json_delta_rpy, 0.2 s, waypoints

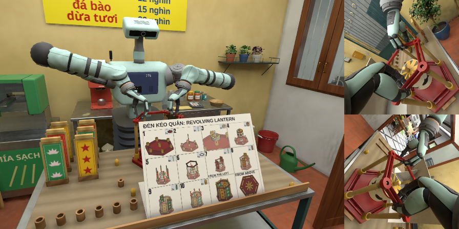R 377 -92 209, 28 -11 -95, 57 82 7, 11, tips 13 27 104, 18 50 105, 3 51 105. L 397 63 212, 11 0 -99, -42 91 -5, 11, tips 13 -28 104, 17 -51 105, 3 -51 104. Base. Camera 1193 -294 510, -87 38 -33, 39 92 3

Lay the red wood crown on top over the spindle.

{"right": {"position": {"x": -0.2, "y": 0.3, "z": -3.0}, "grip": 0.00, "thumb": {"thumb_x": 1.5, "thumb_y": 10.3, "thumb_z": -3.1}, "index": {"index_x": -0.9, "index_y": -6.9, "index_z": -2.2}, "middle": {"middle_x": 0.2, "middle_y": -3.3, "middle_z": -1.1}}, "left": {"position": {"x": -0.1, "y": 0.3, "z": -3.3}, "rotation": {"roll": 0.0, "pitch": -0.1, "yaw": 0.0}, "grip": 0.00, "thumb": {"thumb_x": 0.3, "thumb_y": -8.1, "thumb_z": -2.2}, "index": {"index_x": -0.3, "index_y": 5.1, "index_z": -1.5}, "middle": {"middle_x": 0.1, "middle_y": 3.8, "middle_z": -1.7}}}
